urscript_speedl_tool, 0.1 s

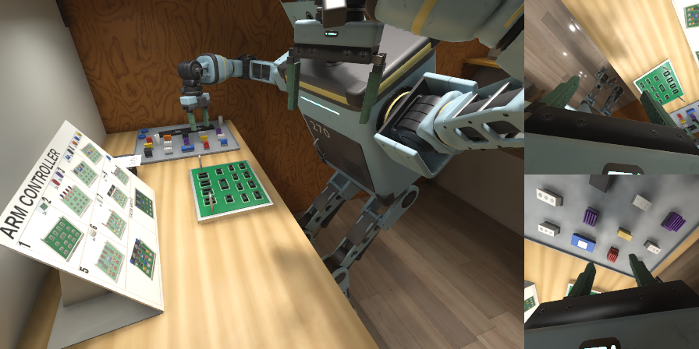R -252 395 981, 7 99 -12, 55 6 83, 60. L 104 133 405, 0 100 0, -85 0 53, 110. Base. Camera 1293, 0 54 84, 100 0 0

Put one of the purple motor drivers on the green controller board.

speedl(in_tool([-0.011, -0.077, 0.012, -0.09, 0.08, -0.09]), a=5) # right
rq_move(116) # right
speedl(in_tool([0.000, 0.000, 0.000, 0.00, 0.00, 0.00]), a=5) # left
rq_move(0) # left
set_base([0.000, 0.000, 0.00])
